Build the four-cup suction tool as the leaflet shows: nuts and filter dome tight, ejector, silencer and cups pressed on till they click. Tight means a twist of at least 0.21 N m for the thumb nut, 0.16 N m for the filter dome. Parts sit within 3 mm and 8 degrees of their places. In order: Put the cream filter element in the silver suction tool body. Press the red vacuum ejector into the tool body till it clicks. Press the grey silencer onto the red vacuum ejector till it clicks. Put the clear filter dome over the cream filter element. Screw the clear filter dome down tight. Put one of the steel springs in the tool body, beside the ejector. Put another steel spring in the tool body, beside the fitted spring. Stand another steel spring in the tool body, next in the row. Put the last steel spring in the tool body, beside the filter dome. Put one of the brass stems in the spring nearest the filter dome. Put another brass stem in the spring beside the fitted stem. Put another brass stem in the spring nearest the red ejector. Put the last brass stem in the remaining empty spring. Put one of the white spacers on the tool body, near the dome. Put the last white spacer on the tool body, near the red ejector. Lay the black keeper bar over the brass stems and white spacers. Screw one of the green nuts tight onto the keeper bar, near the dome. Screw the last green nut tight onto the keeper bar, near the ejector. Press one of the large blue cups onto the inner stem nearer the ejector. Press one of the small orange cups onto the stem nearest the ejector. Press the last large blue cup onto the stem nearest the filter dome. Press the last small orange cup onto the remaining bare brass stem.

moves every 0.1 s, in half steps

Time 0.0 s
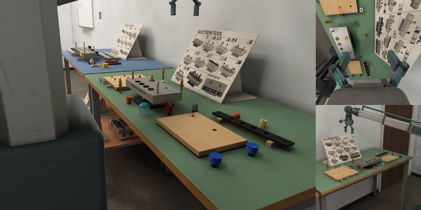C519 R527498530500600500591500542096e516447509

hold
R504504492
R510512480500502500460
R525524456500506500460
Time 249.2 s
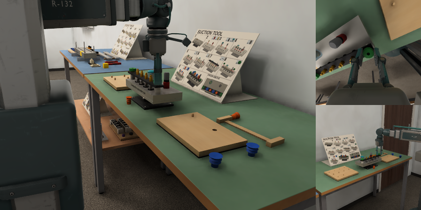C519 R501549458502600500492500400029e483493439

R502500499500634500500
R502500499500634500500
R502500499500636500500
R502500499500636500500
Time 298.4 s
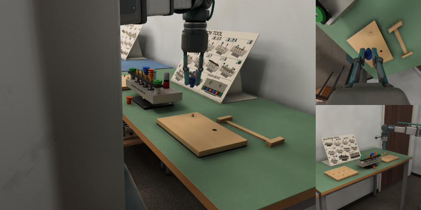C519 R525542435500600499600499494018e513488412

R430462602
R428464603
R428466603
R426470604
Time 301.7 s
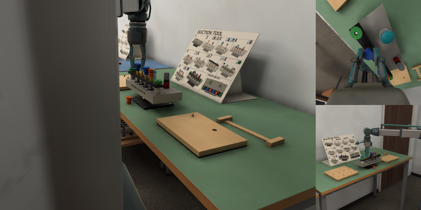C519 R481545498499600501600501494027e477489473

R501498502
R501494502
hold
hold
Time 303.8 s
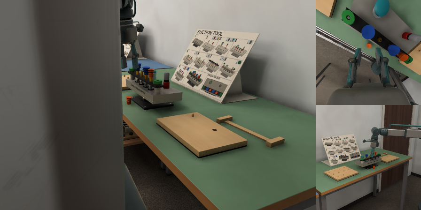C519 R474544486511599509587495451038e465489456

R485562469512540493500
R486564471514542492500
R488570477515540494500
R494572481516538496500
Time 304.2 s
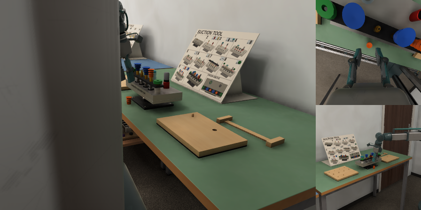C519 R471555481518598513572496431038e459499448

R497564488514532497500
R500550494510524498500
R502530499506514498500
hold
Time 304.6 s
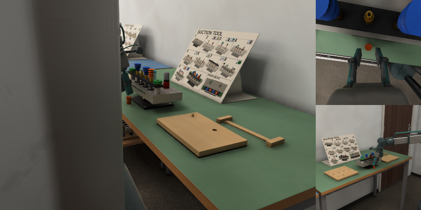C519 R471564479522596516561500420038e457508445

hold
R500500500
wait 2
R502508499
R503518501
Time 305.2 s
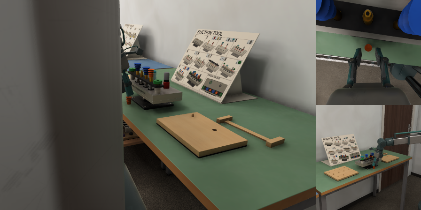C519 R471565479522596516559500420038e457509445

R506532504
R509540507
R509538507
R506528504
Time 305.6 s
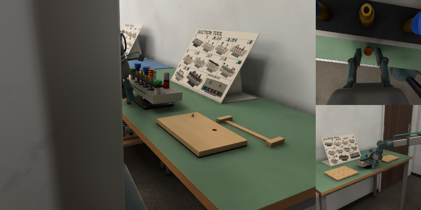C519 R472571480522596516559500420038e458514446

R503514503
R500506500
hold
R500502500500500500469
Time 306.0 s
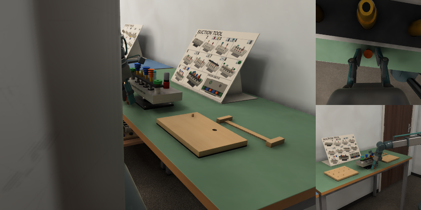C519 R473573480522596516559500420038e458516446

R500500500
hold
hold
hold
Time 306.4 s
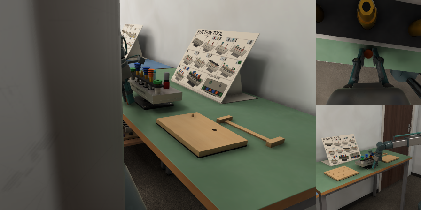C519 R473573480522596516559500420020e458516446

hold
R500498500
R497490499
R495476498500496500500
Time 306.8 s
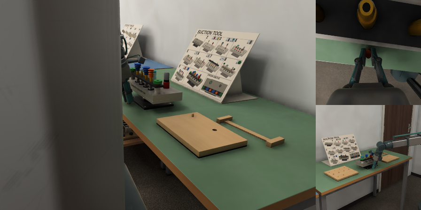C519 R473573480522596516559500420013e458515446

R495450498498484501500
R499424498499472503500
R503408501497464503500
R507404501499460503500
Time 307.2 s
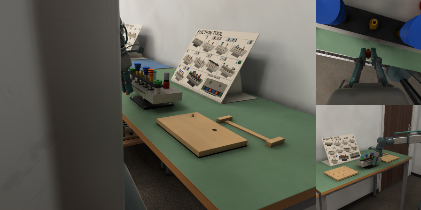C519 R472564480520596518568500426013e459505445

R510408503498458501500
R512410504498456501500
R515412505498456501500
R518412506500456500500
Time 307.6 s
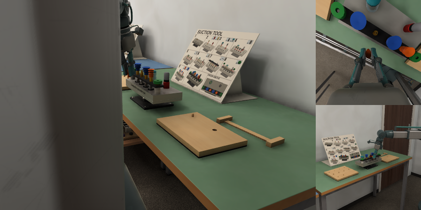C519 R474545481513597521586500449013e464491444

R527416508502456499500
R535424512503458501500
R542450517503462501500
R542480524502468499500
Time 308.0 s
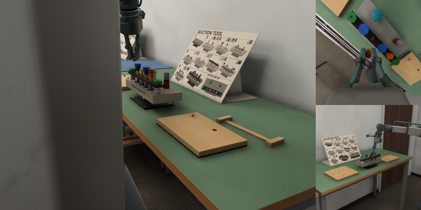C519 R480532482507597525596500473013e472480444

R535518527502470499500
R527546528502470499500
R515552522502476499500
R508542514502484499500
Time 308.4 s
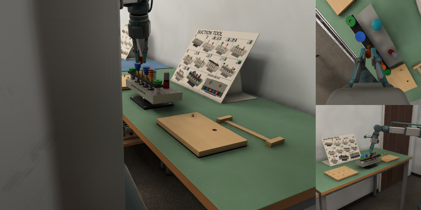C519 R485536486503596527599500489013e479485447

R500522506502492499500
hold
R500502500
hold
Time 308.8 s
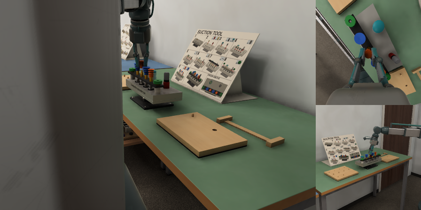C519 R485540488502596528600500494017e479487448

hold
R501504502499500498500
R501508502
R501514502
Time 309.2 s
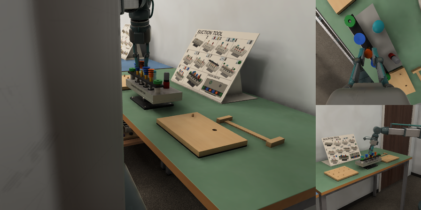C519 R485541488502596527600499494019e479488448

R501516502
R500518500
R500518500
R500518500
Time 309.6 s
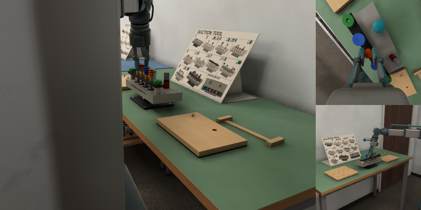C519 R485544488502596527600499494020e479490448

R500518500
R500518500
R500520500
hold
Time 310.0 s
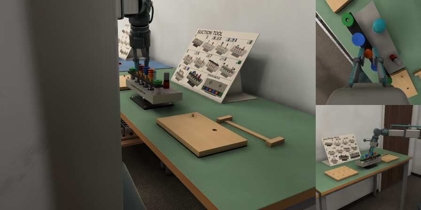C519 R485545488503596528600499494020e479491448

R501520502
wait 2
R501508502
R501498502
R501496502
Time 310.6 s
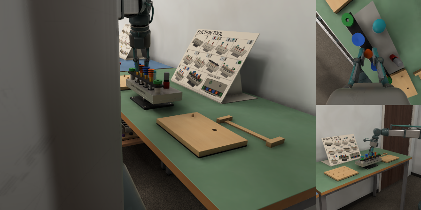C519 R485544488502596528600499494020e479491448

R500496500
hold
hold
R500496500500500500511
hold
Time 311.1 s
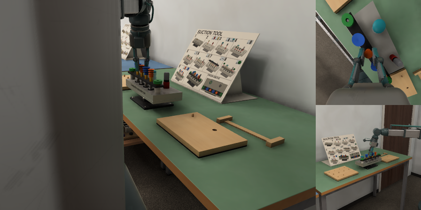C519 R485544488502596527600499494020e479491448

hold
hold
R500492500497500499500
R499478498494500500500
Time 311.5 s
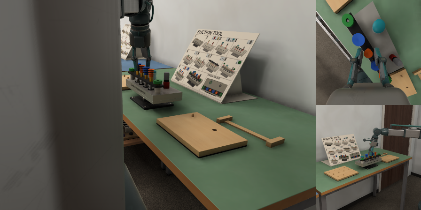C519 R485544488503596527600499494031e479490448

R499448498486500502500
R499416498475500502500
R499396498468500502500
R499390498467500503500
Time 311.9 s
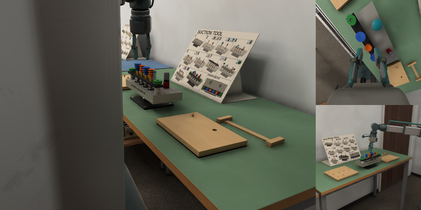C519 R485531488502599515600499494031e479478455

R499404498471500503500
R499430498479500502500
R499458498487500501500
hold
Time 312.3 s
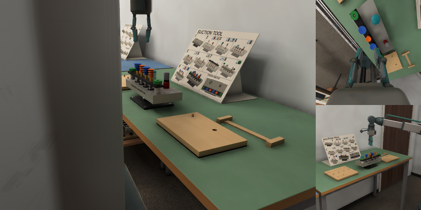C519 R485517487500600501600500494031e480465463

R500494500
hold
hold
hold
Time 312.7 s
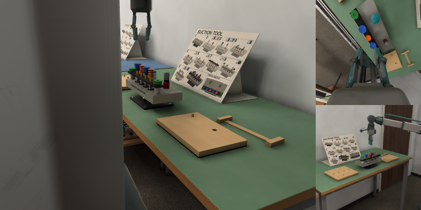C519 R485516487500600500600500494031e480464463

hold
hold
hold
hold
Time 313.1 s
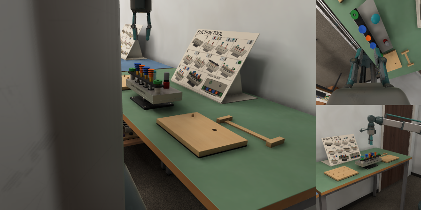C519 R485516487500600500600500494031e480464463

done
